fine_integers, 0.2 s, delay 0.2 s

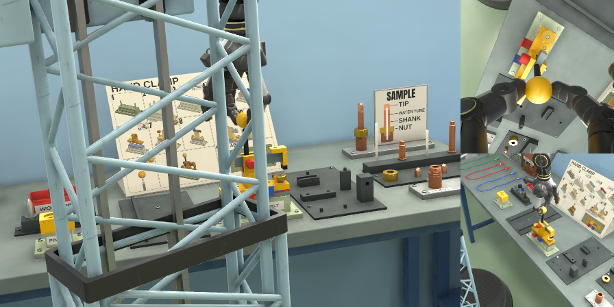R 264 -413 228, 2 -1 -100, 100 5 2, 27, tips 0 -25 175, 30 94 176, 0 26 177, -30 94 176. Camera -952 478 585, 79 -55 -28, -59 -81 -7
26415,-41260,22769,21495,22616,85,2745,0,-2501,17503,3034,9439,17625,0,2575,17735,-3034,9438,17617

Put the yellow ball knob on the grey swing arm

26544,-41169,22529,29383,10519,-80,1240,0,-1220,17096,3034,9403,17641,0,451,17025,-3034,9485,17644
